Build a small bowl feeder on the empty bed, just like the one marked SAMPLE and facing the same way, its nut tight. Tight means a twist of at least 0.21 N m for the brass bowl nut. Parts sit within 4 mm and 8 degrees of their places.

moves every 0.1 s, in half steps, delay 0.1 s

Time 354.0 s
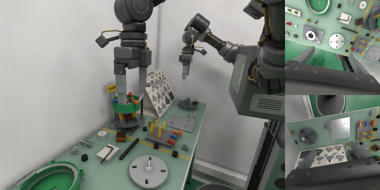C519 R565542459500600500460500409110e587469516 L495533344500600500541500591110e548456311

hold
R500496500 L500494500
R500484500e500484500 L500482500e500484500
R502466500e500466500 L500466500e500466500
R502450500e502452500 L502450500e500452500
R502444500e504448499 L502444500e502448502
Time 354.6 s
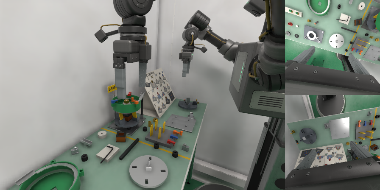C519 R565536459500600500460500409110e588464516 L495527344500600500540500591110e548450311

R500446500e502450498 L502446500e502450502
R500448500e502450500 L500450500e502450502
R500454500e500454500 L500454500e500454500
R500456500e500454500 L500454500e500454500
R500456500e500456500 L500456500e500456500
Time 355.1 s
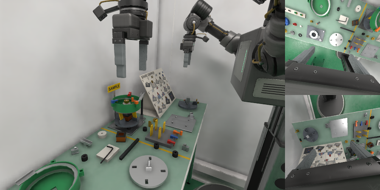C519 R565523459500600500460500409110e588451516 L495513344500600500540500591110e549438311

R500458500e500458500 L500460500e498458500
R500468500e496464501 L500468500e497464496
Re494480501 Le497478496
hold
hold
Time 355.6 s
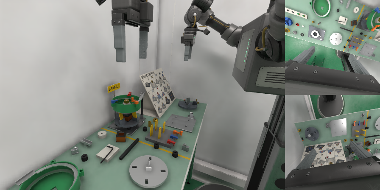C519 R565518459500600500460500409110e587445516 L495509344500600500541500591110e548431311

hold
hold
hold
R502498500 B500500495
B500500481
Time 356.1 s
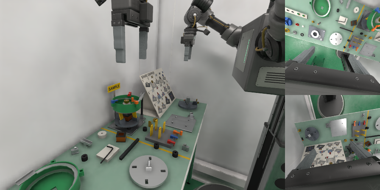C519 R565517459500600500459500409110e588445516 L494509345500600500541500591110e548431311

L500500502 B500500465
R501500506 L501498506 B500500458
B500500465
B500500481
R501498496
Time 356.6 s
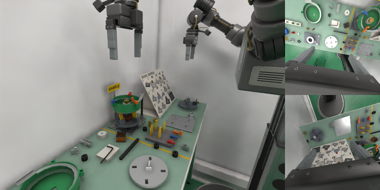C519 R572518469500600500449500414110e601445522 L489508363500600499551500586110e538431323

L499502490
hold
hold
hold
hold
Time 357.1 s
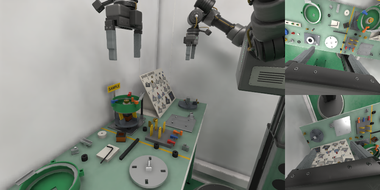C519 R571517468500600500450500414110e600445522 L489509362500600500550500586110e538431323

hold
hold
hold
hold
hold
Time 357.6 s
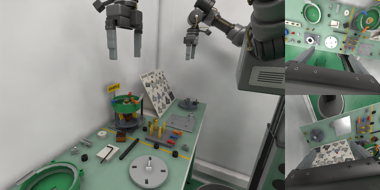C519 R571517468500600500450500414110e600445522 L489509361500600500550500586110e538431323

L500498500
L499498494
L496496483502500502500
L493494473503500504500
L493494463503500506500
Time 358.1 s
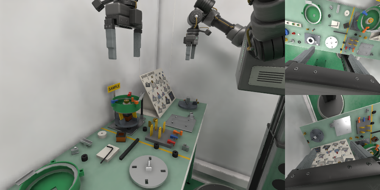C519 R571517468500600500450500414110e600445522 L488508358498600501551500586110e539432320

L492494457503500506500e521502466
L491494448505502507500e525502461
L490494442507502507500e528506455
L491496434507502509500e531514448
L492502426507502509500e532520444
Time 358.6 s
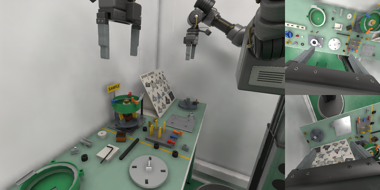C519 R571517468500600500450500414110e600445522 L486507346493600506552499586110e545433310

L494508423507504509500e534524440
L496514423509506509500e534530438
L498520423509506509500e535538434
L500530425509508509500e533546436
L499540429509510509500e533554436
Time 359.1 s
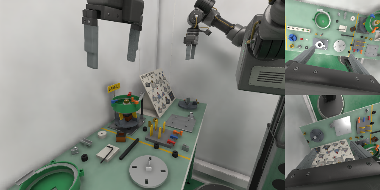C519 R571517468500600500450500414110e600444522 L485512325484598515557496582110e554442294

L500550436511512510500e528562439
L501558446511514510500
L500568456511518510500
L500576470509522509500e512580455
L496582485509526509500e503586462
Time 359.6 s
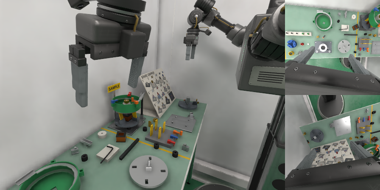C519 R571517468500600500450500414110e600445522 L485528314480594527569494572110e559459281

L494586503509528511500e496588469
L489586519509532511500e487586480
L487584537506536513500e479584489
L481580552506538513500e468586500
L479574566504540515500e463578507
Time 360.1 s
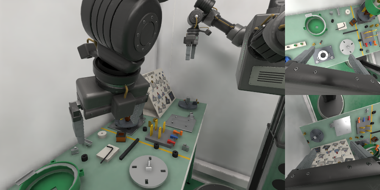C519 R571517468500600500450500414110e600445522 L482547320480590539586497551110e556481276

L476566575502544516500e453568518
L473556585499546520500e448556525
L470544591497548522500
L469534595495548524500
L469522595493550523500e440532544
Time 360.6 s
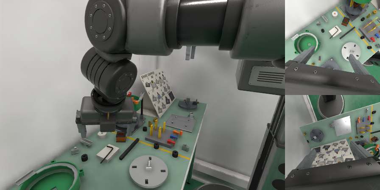C519 R571517468500600500450500414110e600445522 L475560340482587545598513513110e543495283

L467512595491550525500e439516548
L466502588486548526500e441494551
Re502502500 L471498581484546526500e447484551
Re502500498 L479496566481540522500e451478552
L487500553478538515500e454474554
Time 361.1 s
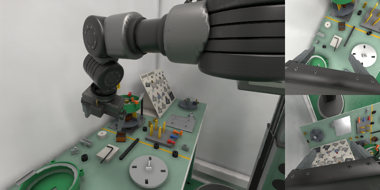C519 R571517468500600500450500414110e600444522 L467562362482590541589532468110e529495295

L493504537472536510500e456464559
L497506524469536508500e458456561
L498502512465534507500e464454556
L497492504465532507500e468452556
L495486493464530509500e472452557
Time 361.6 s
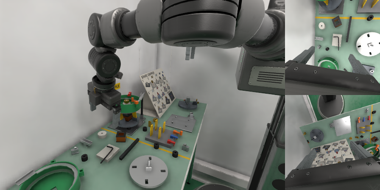C519 R571517468500600500450500414110e600444522 L466562367486597522574525438110e519484309

L490480487465528507500e479450552
L487476480467524508500e486450545
L485472478471520506500e491452539
L485468474473516507500e496454532
L487470476477514505500e498458528
